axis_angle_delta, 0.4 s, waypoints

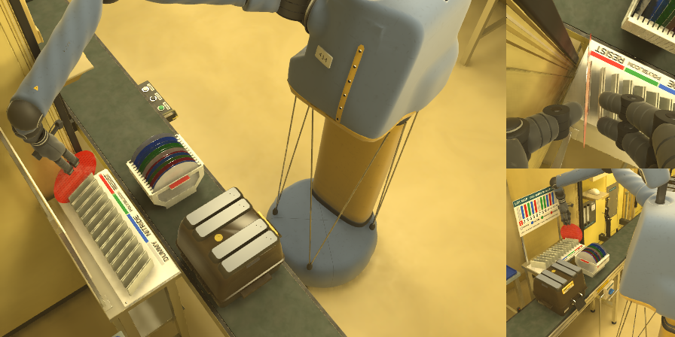R 851 -526 308, -20 -4 -98, -20 98 0, 16, tips 0 -20 176, 15 18 178, -15 18 178. Base. Camera 1188 581 1811, -41 -36 -84, -68 73 2

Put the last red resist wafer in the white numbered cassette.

position: -0.2 0.0 -1.3; rotation: -0.42 -0.77 0.48 0.1; gripper: 1.6; thumb: 0.0 -0.1 0.0; index: 0.0 0.0 0.0; middle: 0.0 -0.1 0.0
base: 0.0 0.0 0.0
